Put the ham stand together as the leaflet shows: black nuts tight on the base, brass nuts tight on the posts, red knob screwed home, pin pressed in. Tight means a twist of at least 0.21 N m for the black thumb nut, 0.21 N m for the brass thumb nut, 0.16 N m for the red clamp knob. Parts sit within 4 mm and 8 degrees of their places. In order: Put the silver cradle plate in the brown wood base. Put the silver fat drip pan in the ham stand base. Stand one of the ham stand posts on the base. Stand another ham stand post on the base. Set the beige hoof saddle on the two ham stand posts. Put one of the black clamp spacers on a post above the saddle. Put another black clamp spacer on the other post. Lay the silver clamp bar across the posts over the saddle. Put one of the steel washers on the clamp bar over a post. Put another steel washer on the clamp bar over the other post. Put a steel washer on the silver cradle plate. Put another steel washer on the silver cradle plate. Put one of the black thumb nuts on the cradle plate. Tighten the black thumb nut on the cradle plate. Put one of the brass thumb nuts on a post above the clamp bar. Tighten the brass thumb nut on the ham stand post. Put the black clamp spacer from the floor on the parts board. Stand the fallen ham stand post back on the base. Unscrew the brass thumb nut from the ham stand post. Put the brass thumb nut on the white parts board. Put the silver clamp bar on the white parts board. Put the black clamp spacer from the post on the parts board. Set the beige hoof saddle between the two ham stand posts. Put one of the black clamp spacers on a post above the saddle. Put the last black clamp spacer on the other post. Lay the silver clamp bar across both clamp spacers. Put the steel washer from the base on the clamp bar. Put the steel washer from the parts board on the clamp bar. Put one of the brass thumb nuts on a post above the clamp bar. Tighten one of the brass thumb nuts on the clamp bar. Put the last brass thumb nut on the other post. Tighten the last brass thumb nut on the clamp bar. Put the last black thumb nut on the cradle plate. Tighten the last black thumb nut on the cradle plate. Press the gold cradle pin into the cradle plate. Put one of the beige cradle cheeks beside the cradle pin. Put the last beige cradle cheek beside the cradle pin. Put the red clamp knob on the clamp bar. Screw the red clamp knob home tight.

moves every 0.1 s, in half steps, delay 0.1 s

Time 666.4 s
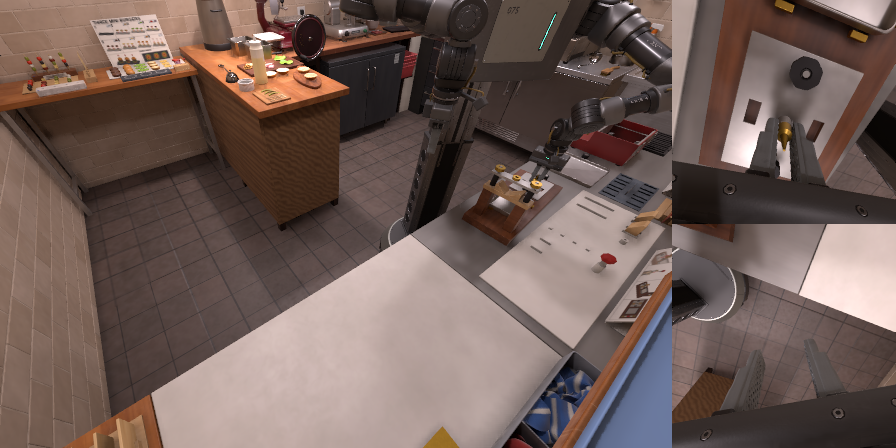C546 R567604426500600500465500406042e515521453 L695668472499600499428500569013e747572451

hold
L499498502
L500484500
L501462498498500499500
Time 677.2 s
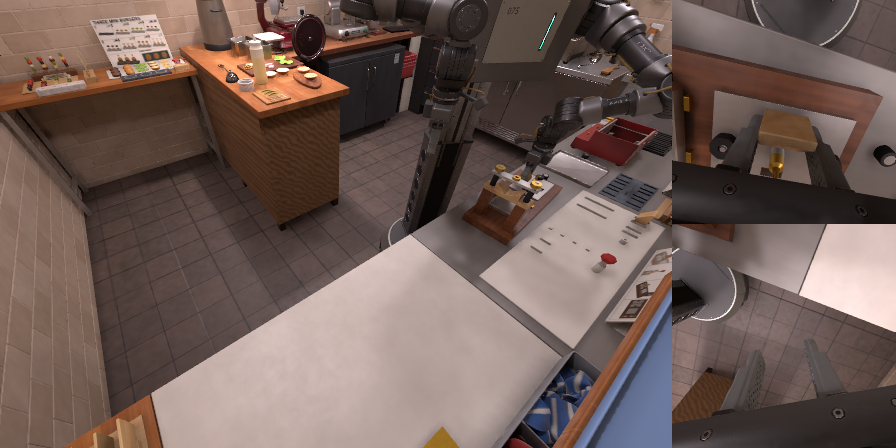C546 R567604426500600500465500406042e515521453 L689668479501600499577500564043e734574447

hold
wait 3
L499504502
hold
L497506501
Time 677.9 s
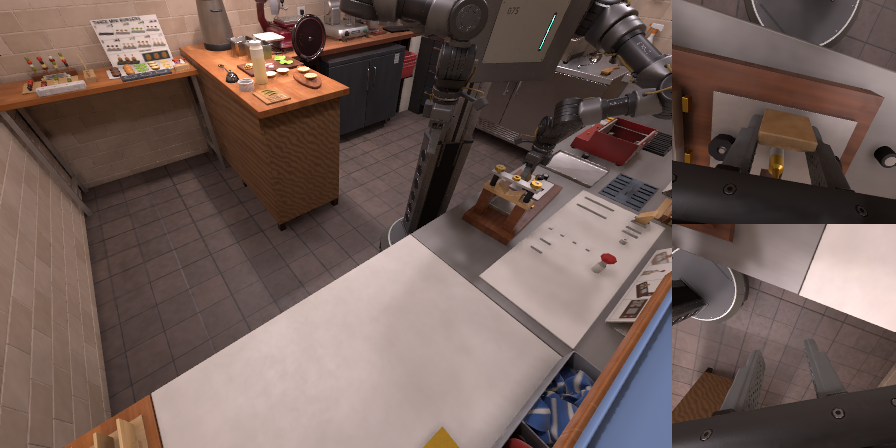C546 R567604426500600500465500406042e515521453 L689669479501600499577500564043e734575447

hold
hold
hold
L499502502500498500515
L499502502500498500513
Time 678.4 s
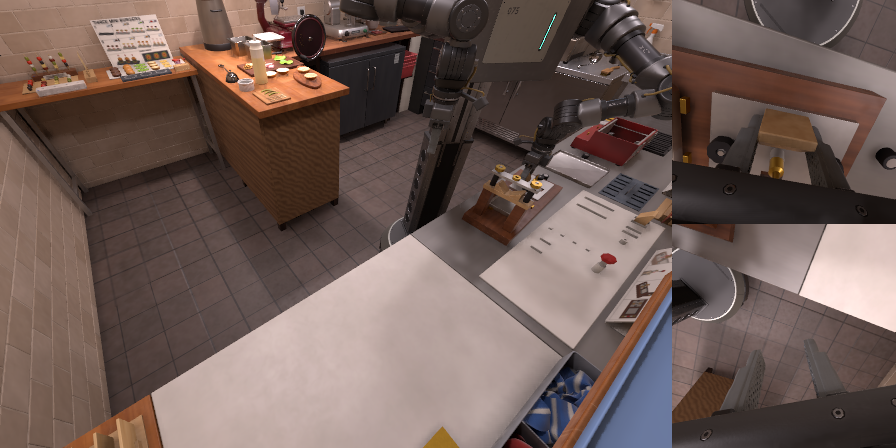C546 R567604426500600500465500406042e515521453 L689670479501600499577500564043e734575447

hold
hold
L501496498
L501480498
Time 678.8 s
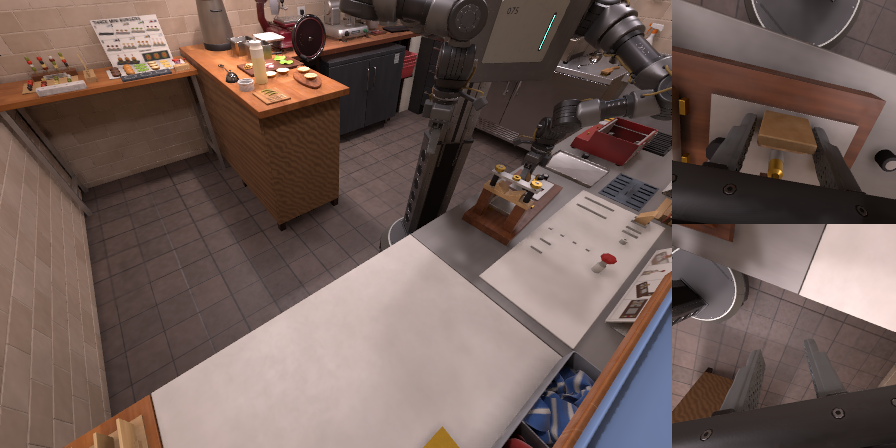C546 R567604427500600500465500406042e515521453 L689670479501600499576500565056e734576447

L501462498
L500442500
L503432499500498500504
L522444489500478500500
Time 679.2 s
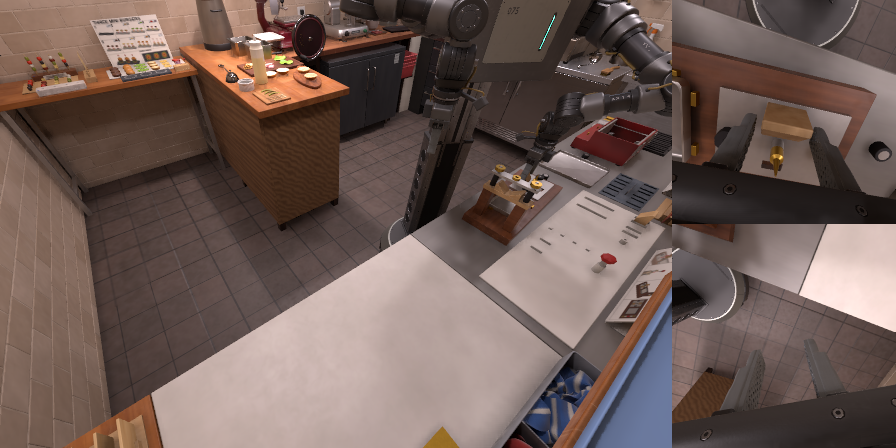C546 R567604426500600500465500406042e515521453 L689664479501600499576500565056e733571445

L543466474500456500500
L562488465502438501500
L568498461502432501500
L572504461500430500500
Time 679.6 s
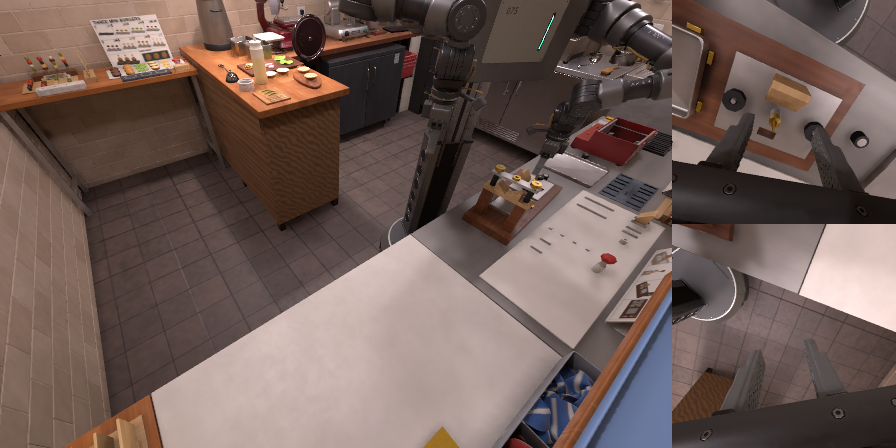C546 R567604427501600500465500406042e515521453 L695656475501600499558500581060e742562446

L569504459500430500500
L566502460500430500500
L566502460500430500500
L568502461500430500500
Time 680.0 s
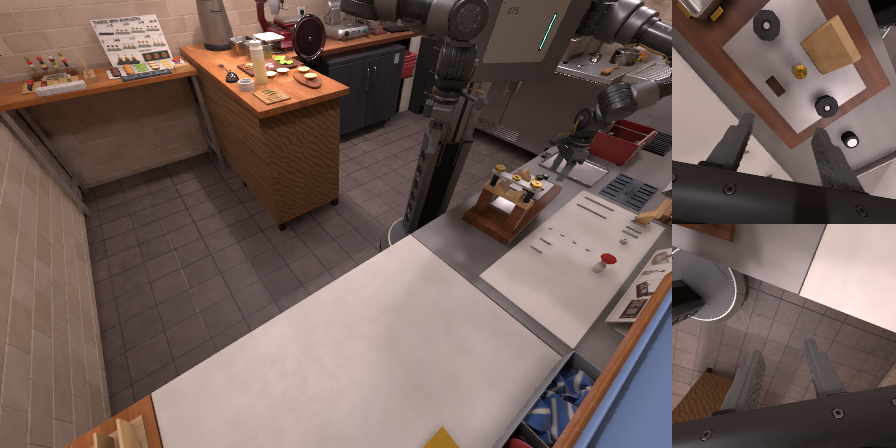C546 R567604426500600500465500406042e515521453 L709656467501600500514499599060e761558455

L571504458500428500500e563480547
L571504458498430499500
L569504459498430499500
L568504461500430500500
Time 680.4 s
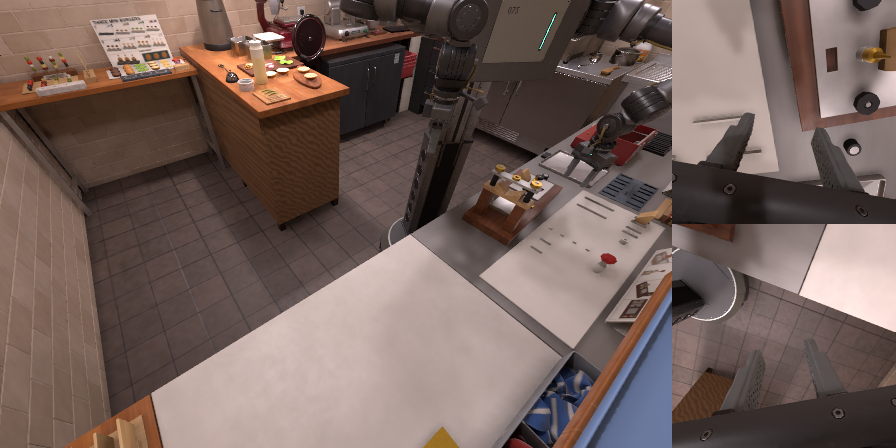C546 R568604426500600500465500406042e515521453 L723657459500600501467500594060e774555464

L569502459500428500500
L569502459500430500500
L569504459498430499500
L569504459498430499500
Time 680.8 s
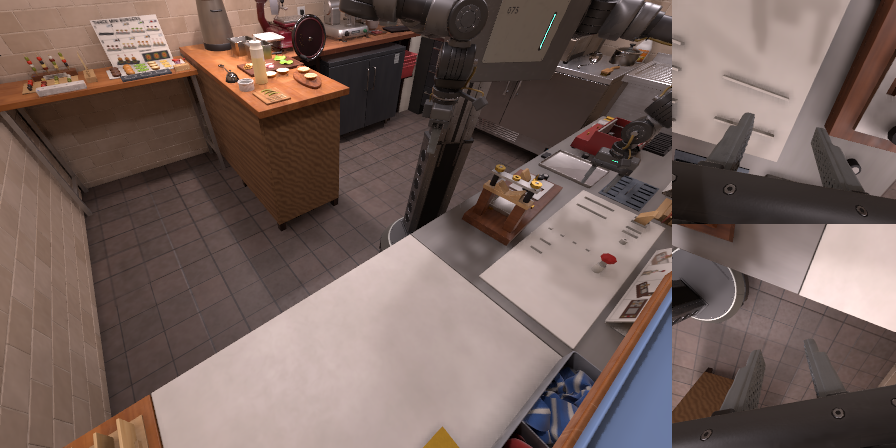C546 R567604426500600500465500406042e515521453 L736658452500600501427499568060e782554473

L568504461500430500500e519494523
L569502459500430500500e516494519
L567502458498430499500e510498513
L568504461498428499500
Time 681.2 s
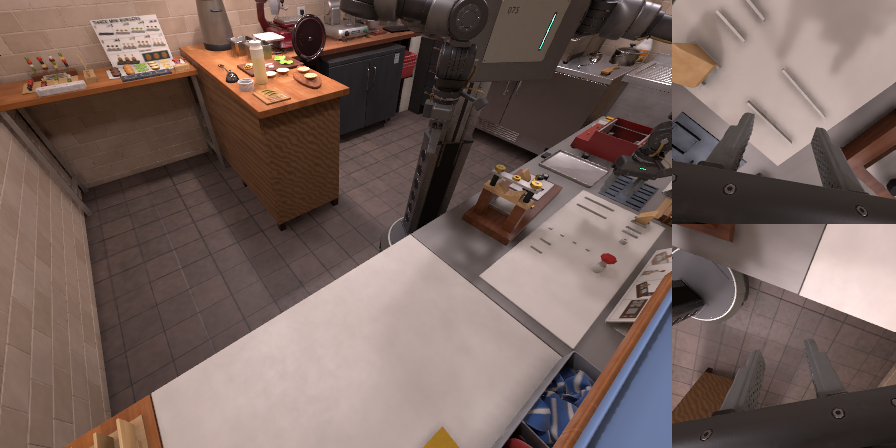C546 R567604427500600500465500406042e515521453 L750658444499600501404499526060e786553477

L569504459498430499500
L571504460500430500500
L569502459500430500500
L562504465501436498500
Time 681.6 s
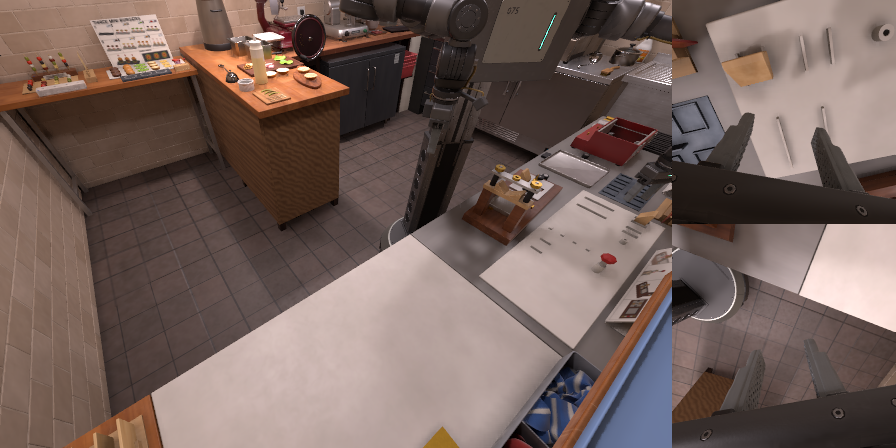C546 R567604427500600500465500406042e515521453 L763659436499600500402499479060e787554480

L554506468501444498500
L537514478501462498500
L521518487498478499500
L507516494
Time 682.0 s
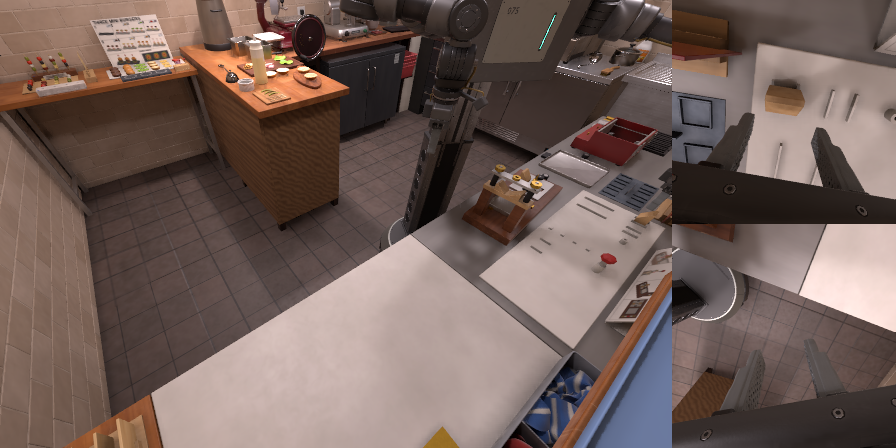C546 R567604426500600500465500406042e515521453 L774660430500600500417500444060e786556478

hold
hold
hold
L502514501
L502528501501500498500
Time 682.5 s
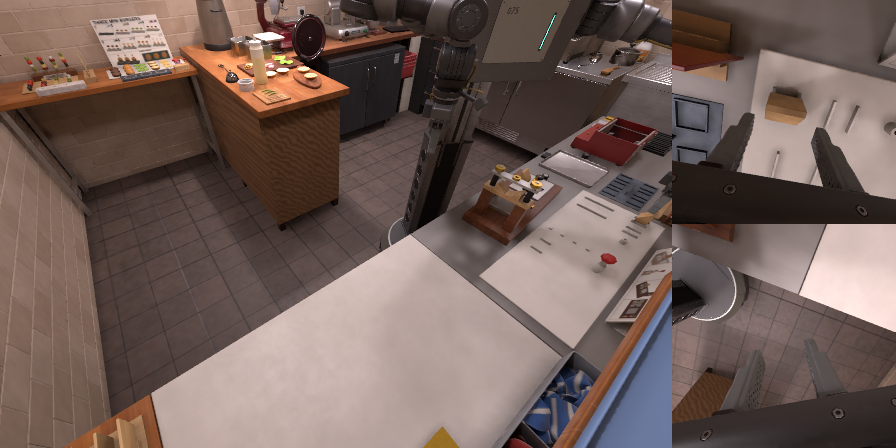C546 R567604427500600500465500406042e515521453 L775663429500600500419500441060e785558478

L502538501
L500536500
L500536500
L499534502
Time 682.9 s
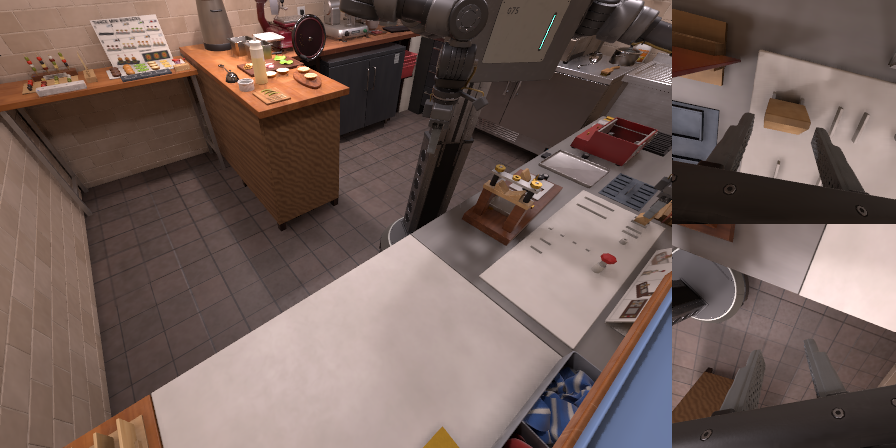C546 R567604426500600500465500406042e515521453 L775669429501600500419501441060e783562477

L500532500
L500528500
L498518499
hold
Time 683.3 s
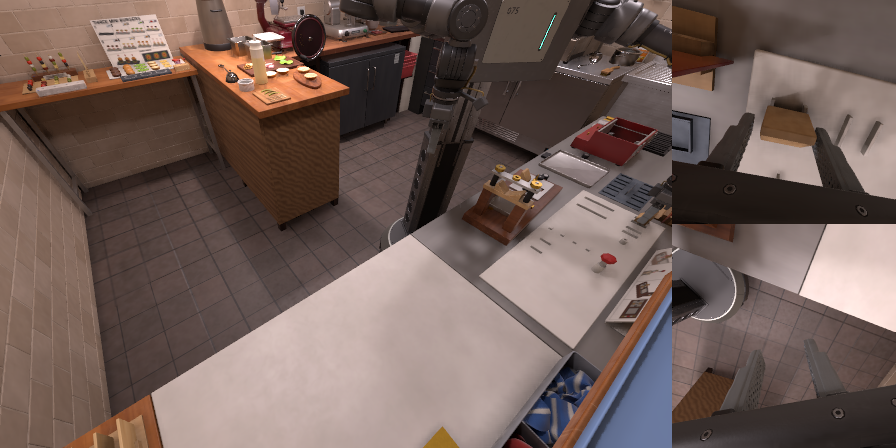C546 R567604427500600500465500406042e515521453 L775675429500600500419500441060e781566475

hold
L500498500500500500460
L500498500500500500460
L500500500500500500460
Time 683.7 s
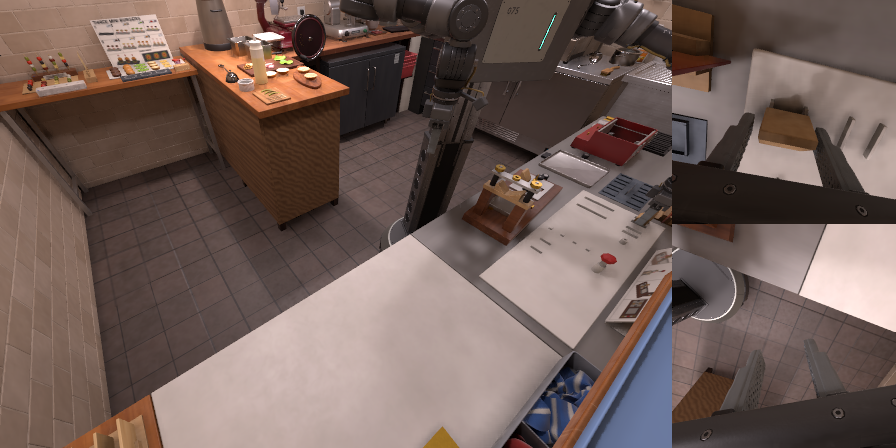C546 R567604426500600500465500406042e515521453 L775676429501600500419501441057e781566475

L500500500500500500460
L500500500500500500490
L500500500500500500490
L500500500500500500490
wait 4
L500482500
L495462502
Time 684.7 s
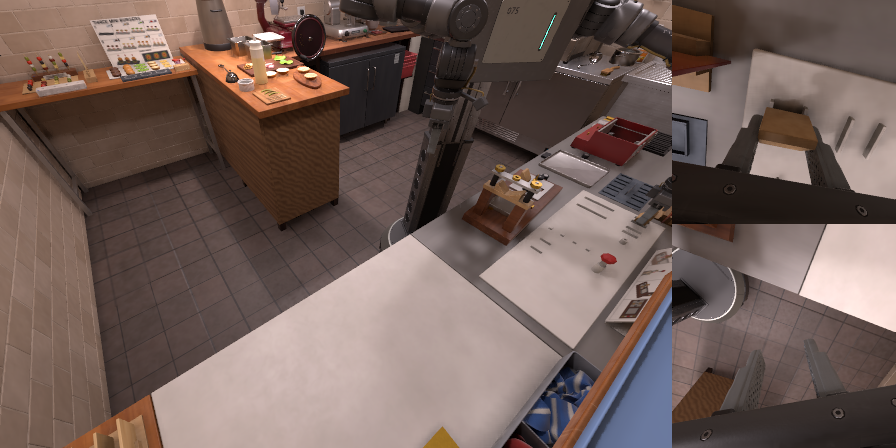C546 R567604426500600500465500406042e515521453 L775676429500600500419500441043e781566475

L470452516e521464513
L436458534e520466515
L409470549500498500500
L394480552
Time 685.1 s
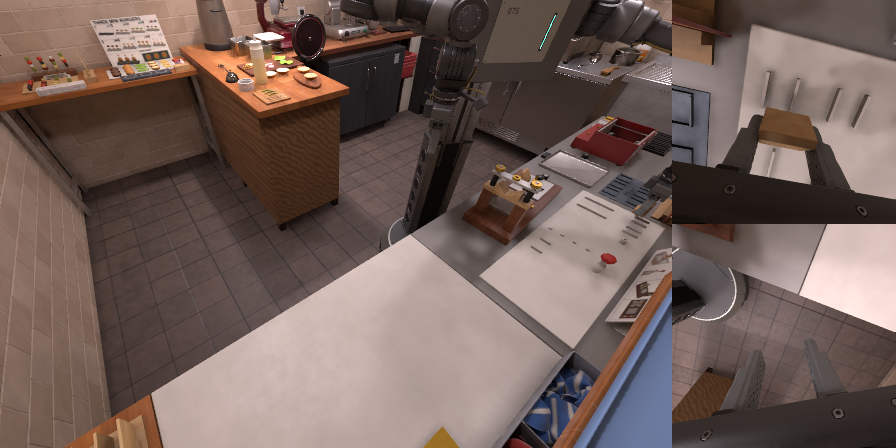C546 R568604426500600500465500406042e515521453 L767668433501600500419500441043e784561477

L388488556502496501500
L387490555501496503500
L388492558
L386490557500498500500
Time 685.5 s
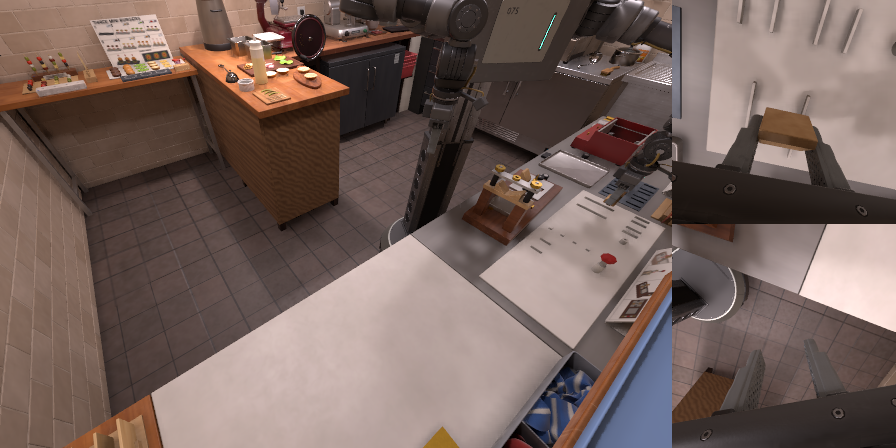C546 R567604426500600500465500406042e515521453 L746665443500600500421500439043e784561477

L386490557500496500500
L386490557e448518448
L386492557502496501500
L389490554
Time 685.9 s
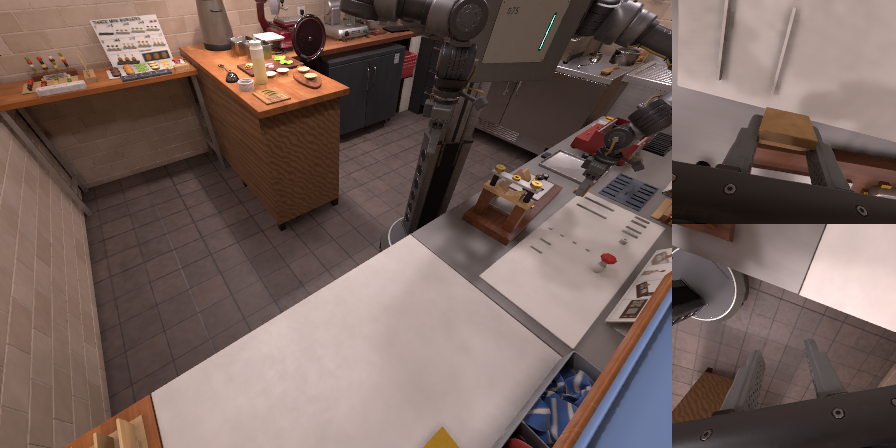C546 R567604427500600500465500406042e515521453 L723663454500600499422500437043e777565470

L394492554502498501500
L404494549500498500500e410518439
L428506538e422506448
L459516522500498500500e448504468
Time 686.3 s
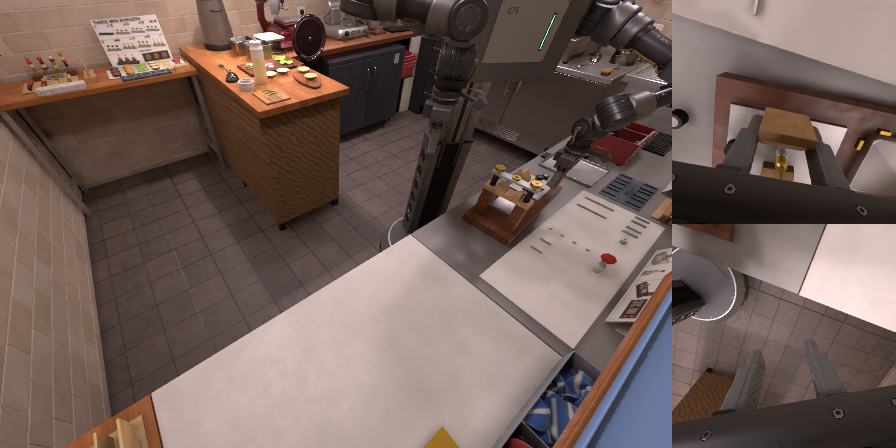C546 R567604426500600500465500406042e515521453 L703662464500600499423500436043e761570458

L484516508
hold
hold
hold
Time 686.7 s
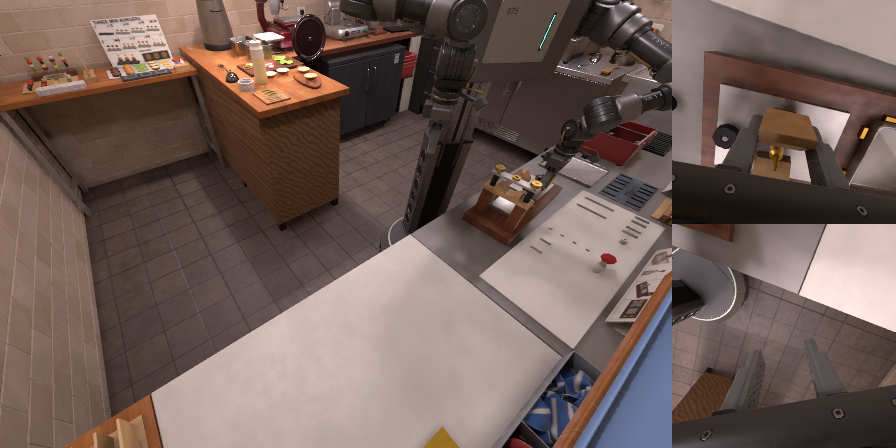C546 R567604426500600500465500406042e515521453 L700665466500600500424500435043e754571454

hold
L501504498
L502510496500502500500
L503512499
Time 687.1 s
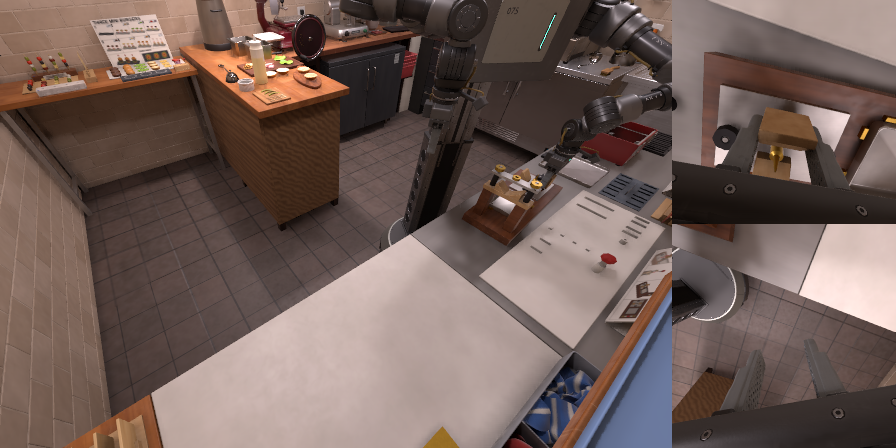C546 R567604426500600500465500406042e515521453 L700665466500600500424500435043e755571454

L502510501
L502506501
hold
hold
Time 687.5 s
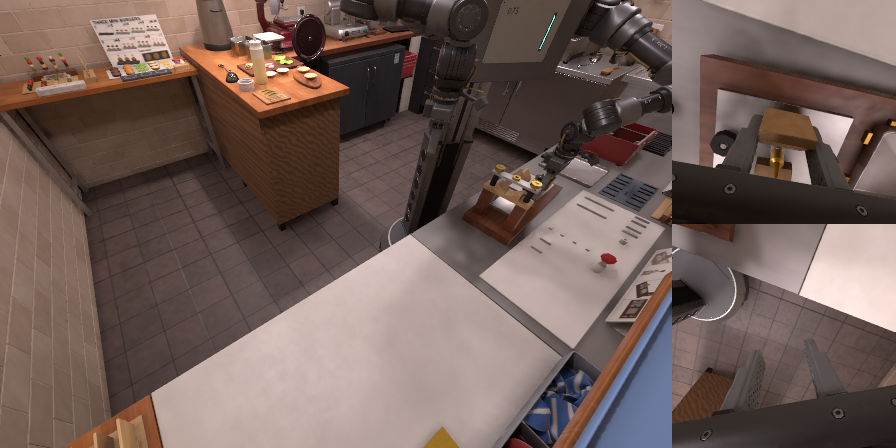C546 R567604426500600500465500406042e515521453 L700667466500600500423500436043e755572455

hold
L500502500
L500504500
L500506500
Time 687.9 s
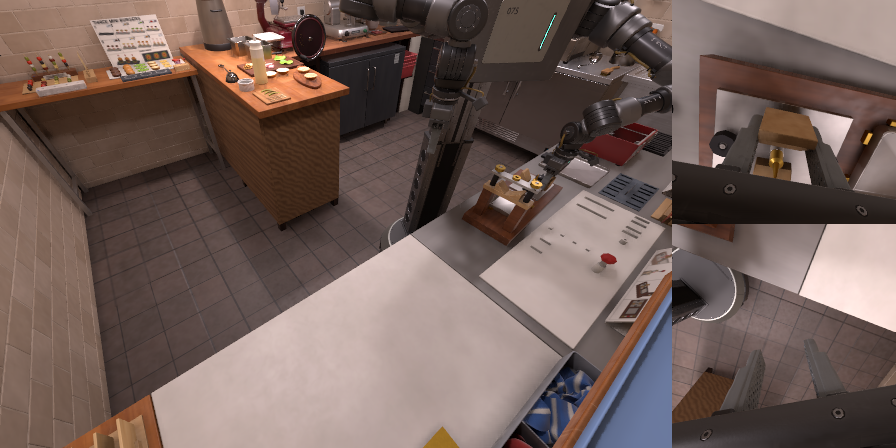C546 R567604426500600500465500406042e515521453 L700667466500600500423500436043e755572455

L500508500
L499508502502502501500
L499508502
L500510500500500500500
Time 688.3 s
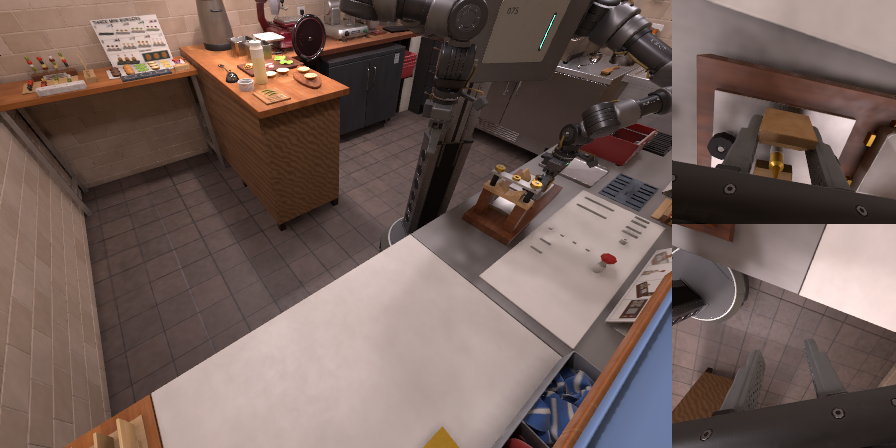C546 R567604427500600500465500406042e515521453 L700668466500600500423500436043e755574456

L501508498
L500506500
hold
hold
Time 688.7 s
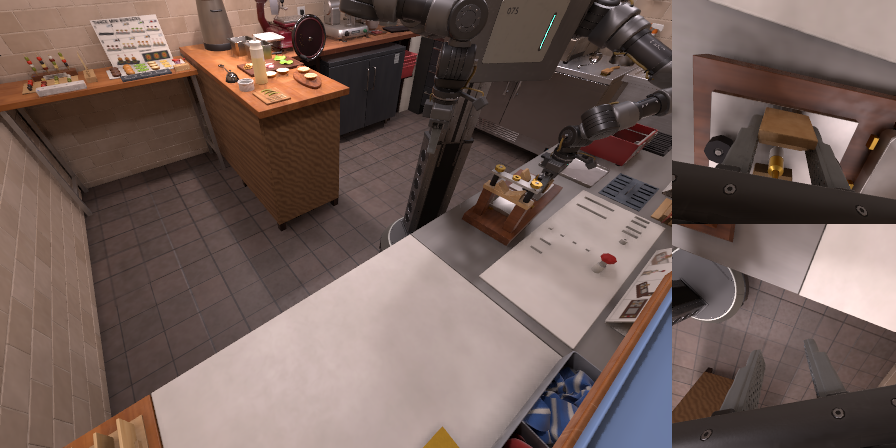C546 R567604427500600500465500406042e515521453 L700670466500600500423500436043e755575456

L500500500
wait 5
L500500500500500500515
L500500500500500500513
hold
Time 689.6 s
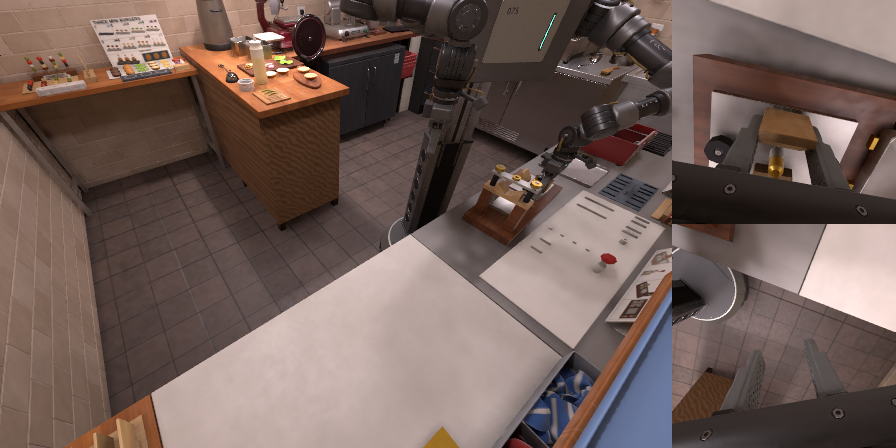C546 R567604426500600500465500406042e515521453 L700670466500600500423500436043e755575456

hold
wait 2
L500490500
L500476500
L500454500
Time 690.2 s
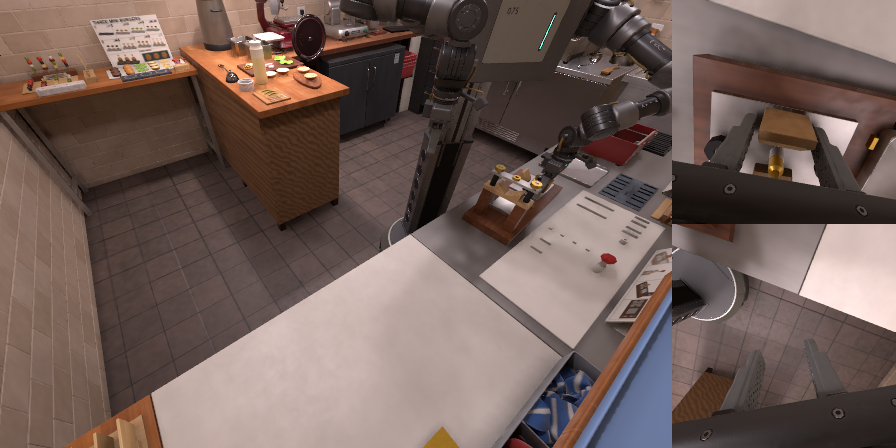C546 R567604426500600500465500406042e515521453 L700669466500600500423500436056e755574456

L502434501
L500430500e494440478
L501442498e488436476
L500466500e489450480
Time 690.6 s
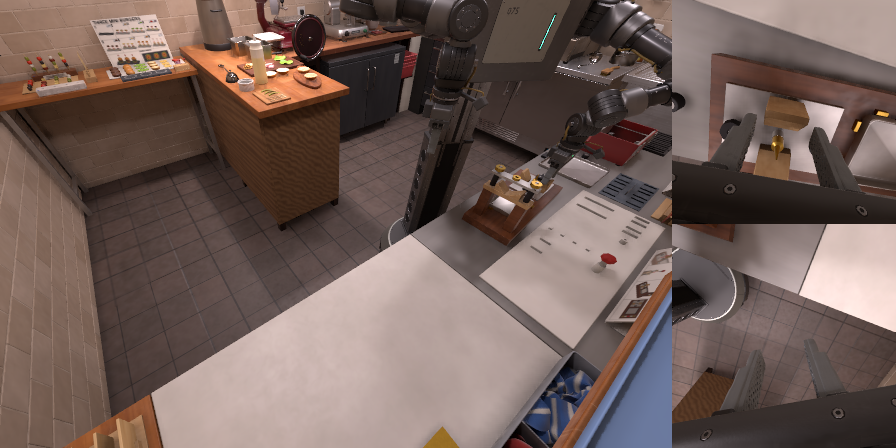C546 R567604426500600500465500406042e515521453 L700658466500600500423500436056e755566453

L500484500
hold
hold
B500500499
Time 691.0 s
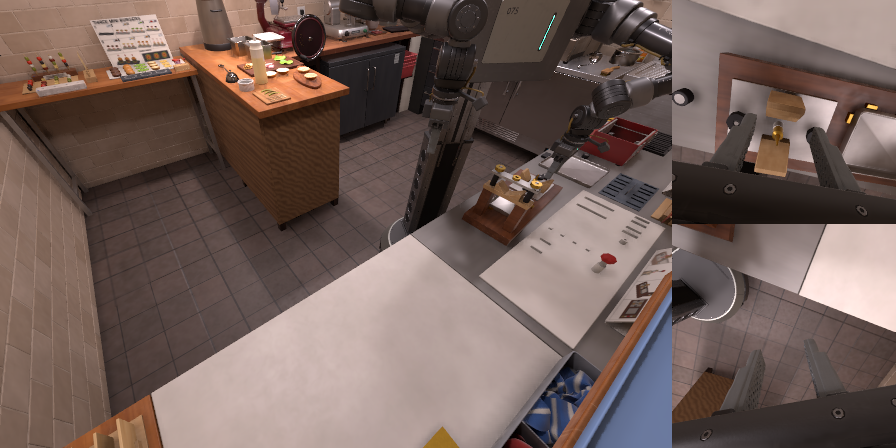C546 R567604426500600500465500406042e515521453 L700654466500600500423500436056e753560451

B500500489
B500500472
B500500454
R492500503 B500500447
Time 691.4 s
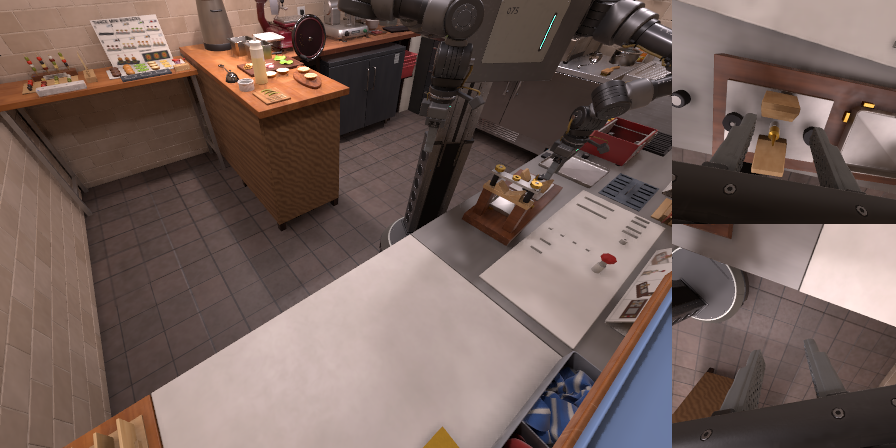C546 R564604429500600500462500407042e512521457 L698654464500600500421500439056e750560447

L496498500 B500500451
B500500465
hold
R510498496
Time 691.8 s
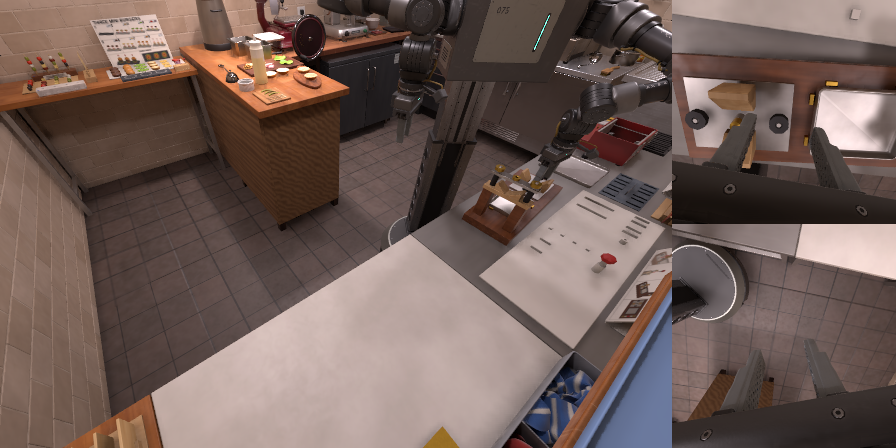C546 R548604441501600500450500413042e501521476 L685654457500600500413500450056e736560433

L507502499
hold
hold
hold
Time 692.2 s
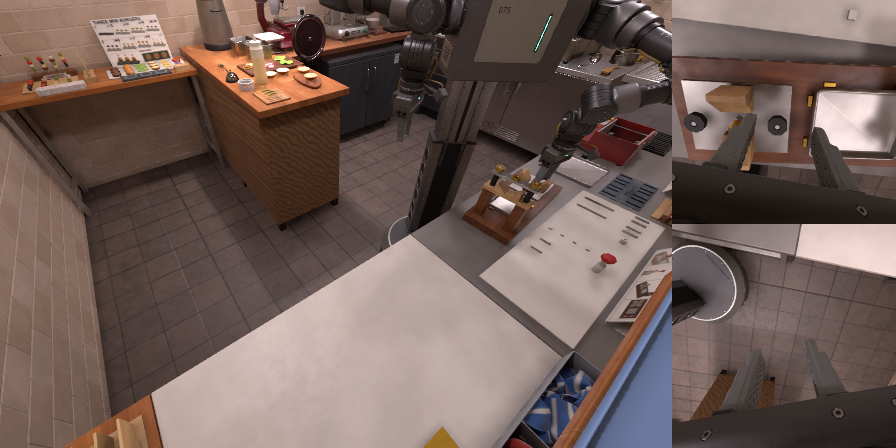C546 R549604441500600500450500414042e501521476 L687654457500600500413500450056e736560433

hold
hold
hold
L505502483500494500494
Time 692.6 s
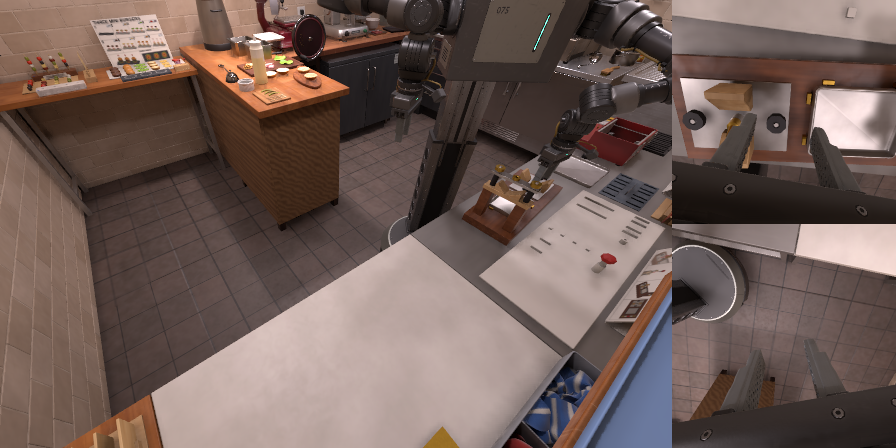C546 R548604441500600500450500414042e501521476 L686654457500600500413500450056e736560433

L506502464500488500500
L510502435500480500500
L514502413500472500500
L519504395500466500500
